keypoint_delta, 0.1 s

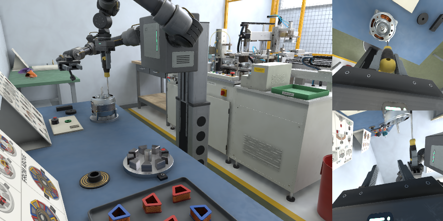R -478 150 1241, 57 6 -82, 82 0 57, 55. L -298 134 1191, 0 100 0, -68 0 73, 32. Base. Camera 390, 0 30 96, 100 1 0

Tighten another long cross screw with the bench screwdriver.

R500500500501500500501500500 L500500499516500467484500534 B500500500
